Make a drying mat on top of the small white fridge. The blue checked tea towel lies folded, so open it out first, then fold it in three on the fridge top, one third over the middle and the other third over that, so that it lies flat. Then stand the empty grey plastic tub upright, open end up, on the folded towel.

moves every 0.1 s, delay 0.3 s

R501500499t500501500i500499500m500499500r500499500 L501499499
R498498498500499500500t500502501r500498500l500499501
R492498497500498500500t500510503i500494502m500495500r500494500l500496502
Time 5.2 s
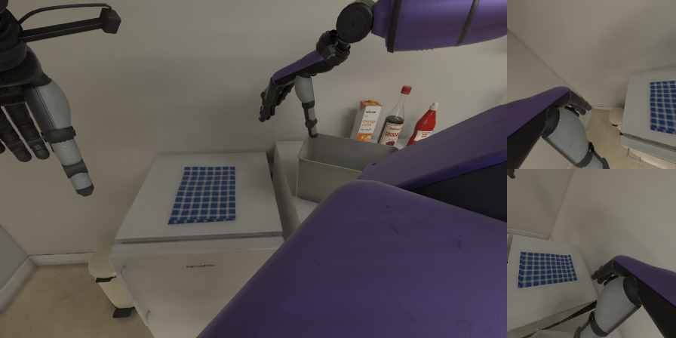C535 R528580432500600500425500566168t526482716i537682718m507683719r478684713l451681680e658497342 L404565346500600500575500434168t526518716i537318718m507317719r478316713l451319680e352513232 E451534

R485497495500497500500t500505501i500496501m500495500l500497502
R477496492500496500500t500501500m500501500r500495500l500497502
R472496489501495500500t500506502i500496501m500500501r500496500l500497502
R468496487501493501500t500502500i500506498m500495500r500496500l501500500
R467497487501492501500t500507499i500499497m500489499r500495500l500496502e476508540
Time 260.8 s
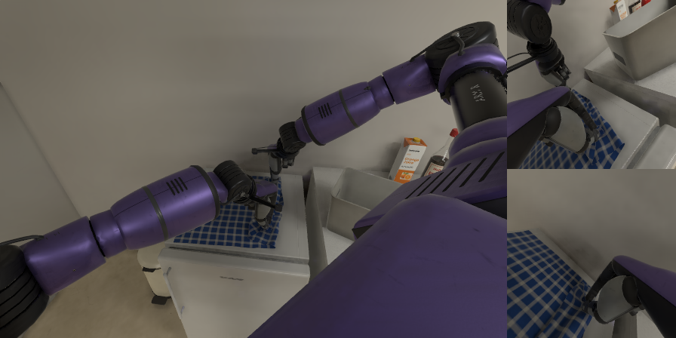C535 R525665469500600501496499600000t527568717i529593718m511579610r483575598l462573589e621521388 L511667400508600497459500409000t527424714i528399719m512421609r482425598l461427589e403586288 E462534

hold
hold
hold
hold
hold
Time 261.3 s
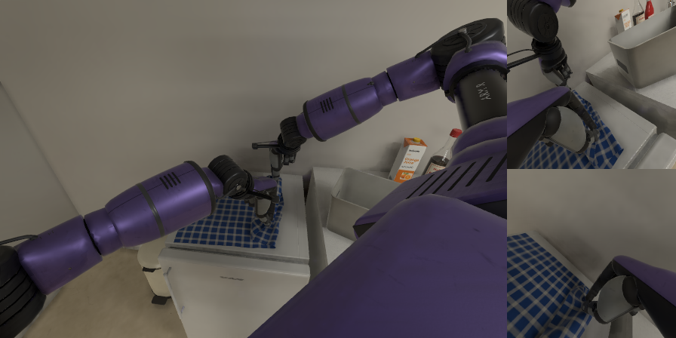C535 R525661470499600500498500600000t527568717i529593718m511579610r483575598l462573589e622520386 L513663400515599494460501408000t527424714i528399719m512421609r482425598l461427589e402586287 E462534

L501499499
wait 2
R503497499500501499500 L502497498500499499500
R504494499 L503494498500499498500
R505491499500501499500 L504491498500499498500
R507489498500501499500 L505489499499499497500
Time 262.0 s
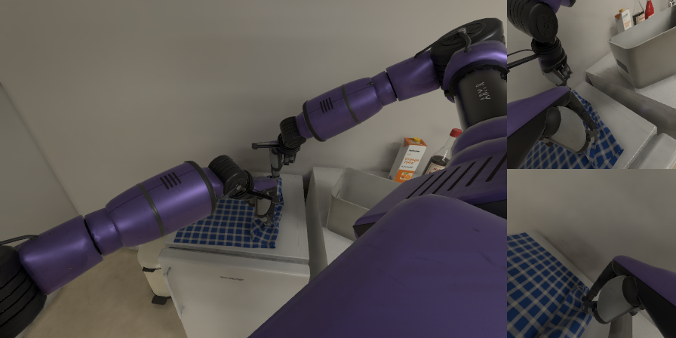C535 R526662470500600500498500600000t527568717i529593718m511579610r483575598l462573589e622520386 L513663400515599494461501408000t527424714i528399719m512421609r482425598l461427589e402586287 E462534

R509486498500501498500 L508487498499498496500e502497501
R510485498500501498500 L508486498499498495500e499490503
R509484499499502498500 L509484498499498495500
R509486498499502497500 L507484498499498495500
R508485500 L508483497499498494500
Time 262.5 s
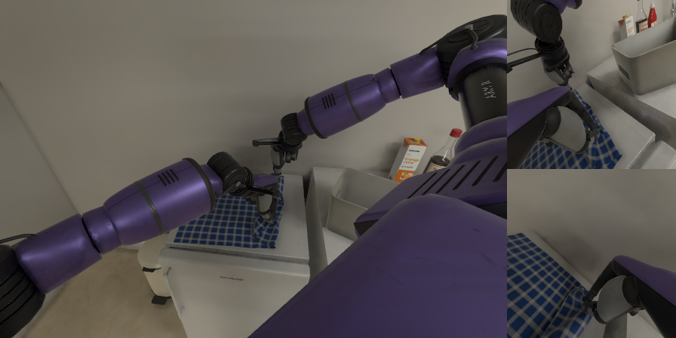C535 R528657469502600501500499600000t527568717i529593718m511579610r483575598l462573589e625518384 L516658400521598494463502407000t527424714i528399719m512421609r482425598l461427589e401583288 E462534

R508485499499501497500 L507485497499498494500
R508483499499501497500 L508485497499498495500
R508483498500501497500 L509485498499499495500e501496501
R508483498500501497500 L509484498499499494500e499489502
R509483498499501497500 L508483498499498494500
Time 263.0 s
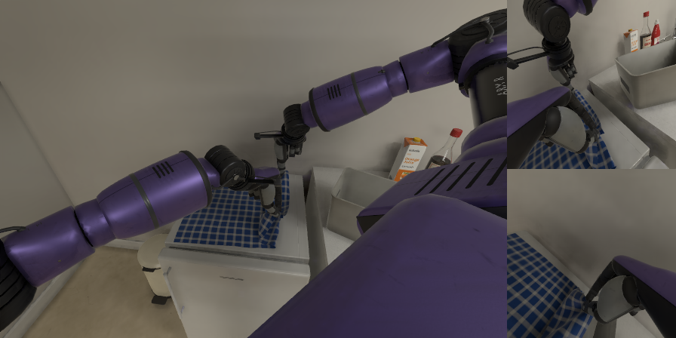C535 R532649469504600500502500600000t527568717i529593718m511579610r483575598l462573589e627514382 L521649399531595493467503406000t527424714i528399719m512421609r482425598l461427589e399582288 E462534

R509484498499501497500 L507484497499498494500
R509485498 L507486497499498494500
R508485498500501497500 L507487498499499495500
R507486498 L507487498499499496500
R504488498499500498500 L505489498499499496500e501501501
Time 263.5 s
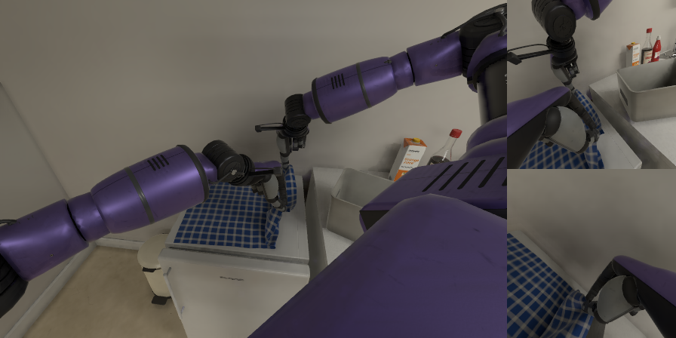C535 R536641469508600500504500600000t527568717i529593718m511579610r483575598l462573589e630511379 L526641399541591492470505405000t527424714i528399719m512421609r482425598l461427589e397578288 E462534

R504492499499500498500 L503493498
R504495500 Le500500500
L502498498500500499500
hold
L500499498
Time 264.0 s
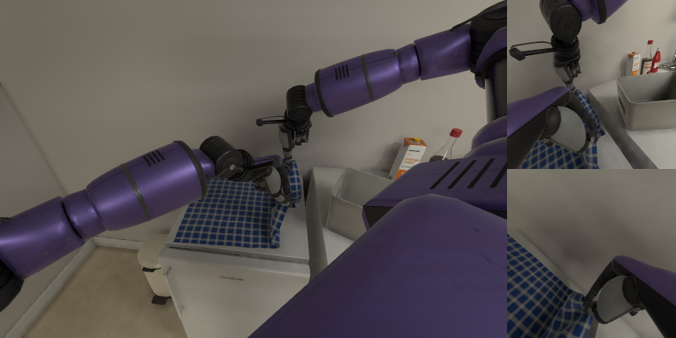C535 R538636468510599500504500600000t527568717i529593718m511579610r483575598l462573589e630509378 L528636399546588491472505404000t527424714i528399719m512421609r482425598l461427589e397577288 E462534

hold
hold
hold
hold
hold
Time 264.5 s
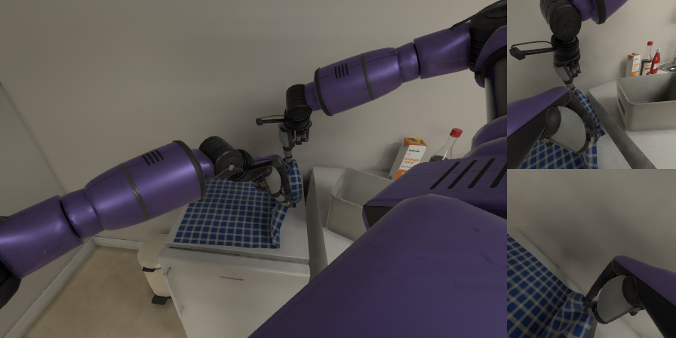C535 R538635469511599499504500600000t527568717i529593718m511579610r483575598l462573589e630509378 L528636399547588491472505404000t527424714i528399719m512421609r482425598l461427589e396576288 E462534

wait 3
L501498498
R502497499 L501497498
R502495500 L502495497
R503494501500501499500 L501494496
R503495501 L501494496
R502495501 L501495496500500499500
R503495501501501499500 L501495496
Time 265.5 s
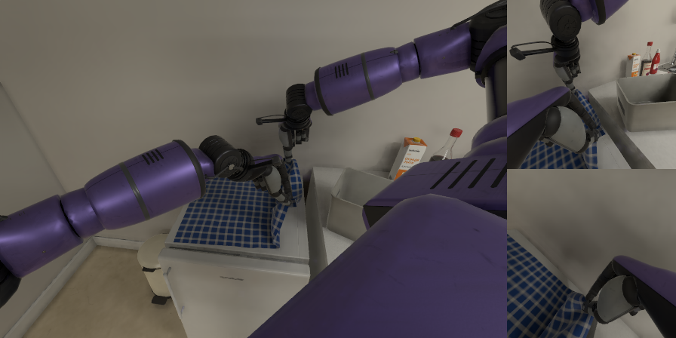C535 R538635469511599499504500600000t527568717i529593718m511579610r483575598l462573589e630509378 L529635398547588491472505404000t527424714i528399719m512421609r482425598l461427589e396575288 E462534

R504494501 L501495496
R503494500 L501494497
R504494500500501499500 L502495497
R504494501 L503495497499501499500
R503494501 L502494497
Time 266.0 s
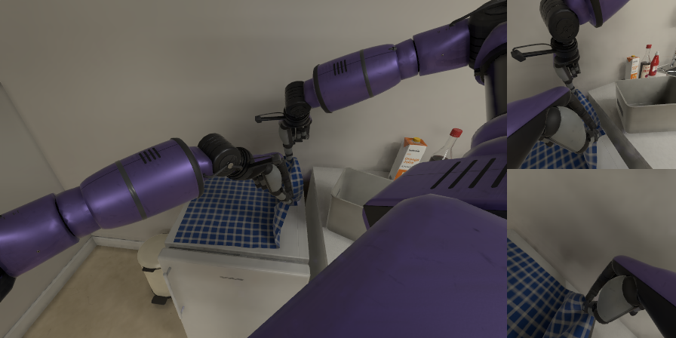C535 R539632470512599500506499600000t527568717i529593718m511579610r483575598l462573589e629507377 L529632397548587491473505404000t527424714i528399719m512421609r482425598l461427589e395574288 E462534

R502494501500501499500 L501494497
R503495501 L501494496e499499500
R503495501 L501495496e498496500
hold
L502497498
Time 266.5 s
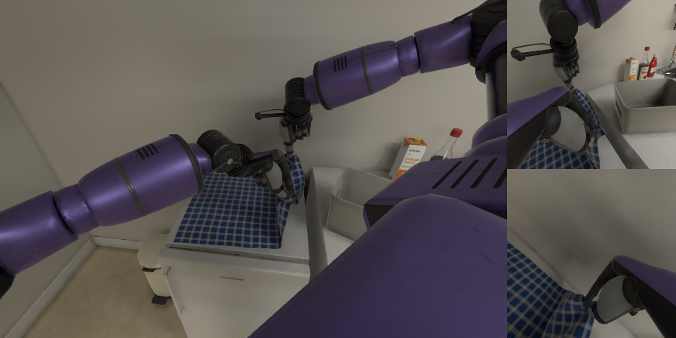C535 R540630471514599499508500600000t527568717i529593718m511579610r483575598l462573589e628506377 L530629396549587490472505404000t528424714i528399719m512421609r482425598l461427589e394573288 E462534

hold
hold
hold
hold
hold
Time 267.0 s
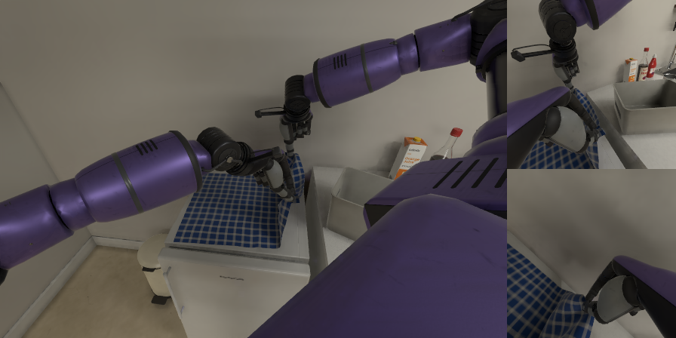C535 R540629471514599499507500600000t527568717i529593718m511579610r483575598l462573589e628505377 L530628396549587490472505404000t528424714i528399719m512421609r482425598l461427589e394570288 E462534

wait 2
R502498500 L500499498500499500500
R502499501 L500500496
R502499501
R502499501501501500500 L501500496
R502499502 L501500495
R502499502 L501499495
R502498502 L500499495
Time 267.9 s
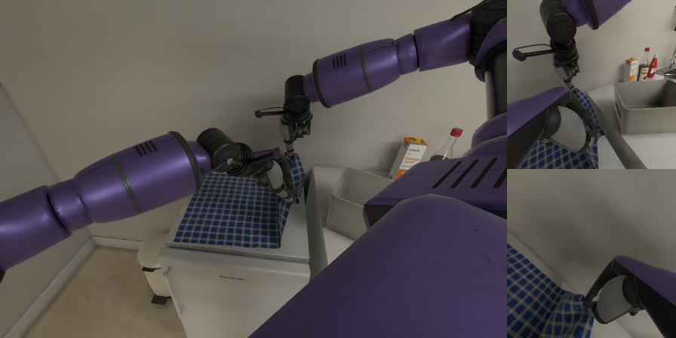C535 R540629472514599499507500600000t527568717i529593718m511579610r483575598l462573589e628505377 L530628395549587491473505404000t527424714i528399719m512421609r482425598l461427589e393570288 E462534

R502498501 L500499496500499501500
R503498501501501500500 L501500496
R503498502 L501500495
L500500495
R502499501 L500500496
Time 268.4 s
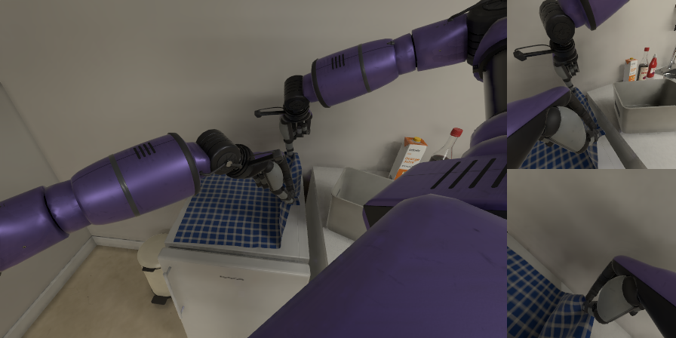C535 R540629474514599500508499600000t527568717i529593718m511579610r483575598l462573589e627505378 L530628393549587491474505404000t527424714i528399719m512421609r482425598l461427589e392570288 E462534

R502498501 L501500496
R503498502501501500500 L501500495
R502498502 L501500495500499501500
R502499501 L500499495
R502499501 L500499495
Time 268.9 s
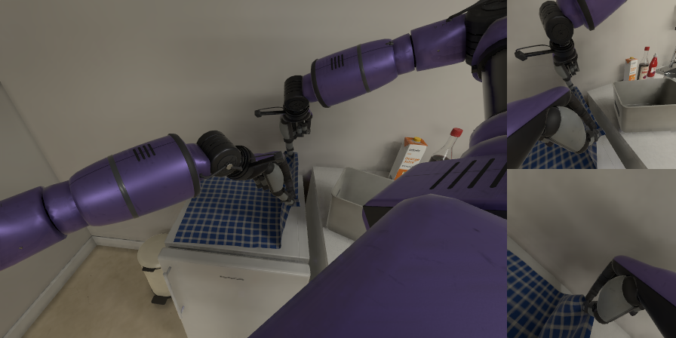C535 R541629475514599500509498600000t527568717i529593718m511579610r483575598l462573589e626505378 L530628392548587491474505404000t527424714i528399719m512421609r482425598l461427589e391570287 E462534

R503499502 L501500495
R502499503 L501500495
R500499497 L500499499
R501498496 L500499500
hold
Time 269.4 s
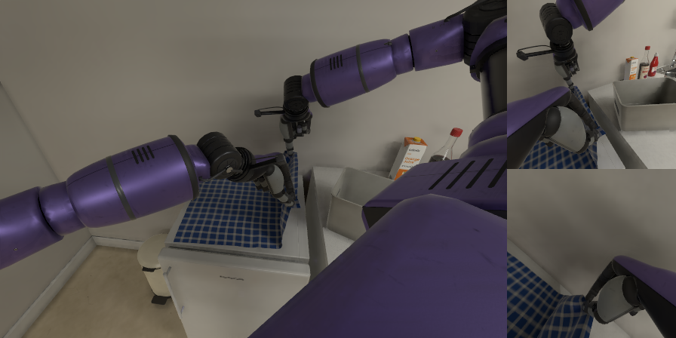C535 R541629477514599501510498599000t527568717i529593718m511579610r483575598l462573589e626505379 L529629390548587492475505403000t527424714i528399719m512421609r482425598l461427589e390569287 E462534

hold
hold
L501499498
hold
hold
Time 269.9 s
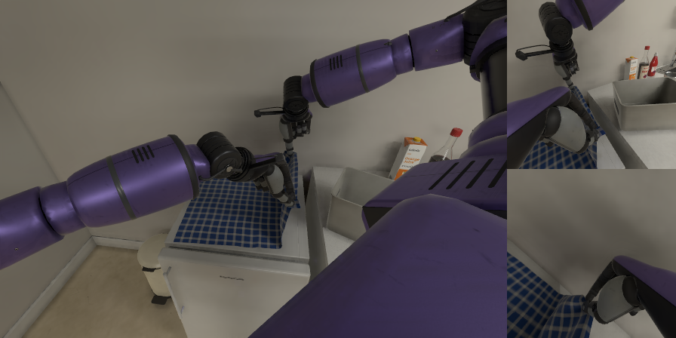C535 R541629476514599501510498599000t527568717i529593718m511579610r483575598l462573589e626505379 L529629391548587492474505403000t527424714i528399719m512421609r482425598l461427589e390569287 E462534

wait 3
R500499499501500499500 L498500499500499499500
R496500499 L495501499500499498500
R491502500500499499500 L489503500499499496500
R487503501499498499500 L485505501498499495500
R484504501500498499500 L482507502497499494500
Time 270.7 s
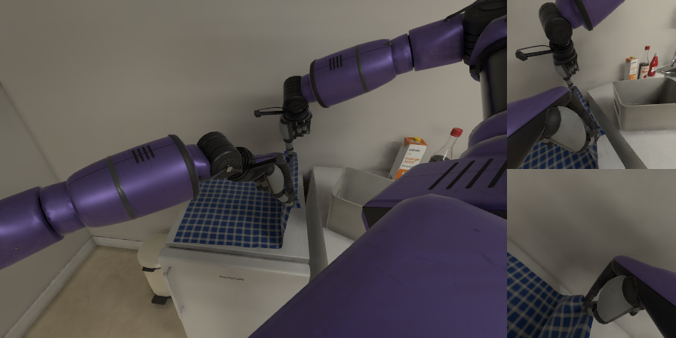C535 R540630476514599501510497599000t527568717i529593718m511579610r483575598l462573589e625505379 L529629391548587492475505403000t527424714i528399719m512421609r482425598l461427589e390570287 E462534

R482505500500498499500 L481508501497498493500
R482506500501498499500 L480509501498498493500
R483506501501497499500 L480510501498498493500
R484507502 L481510501498498494500
R485508502501498500500 L483510501498498494500
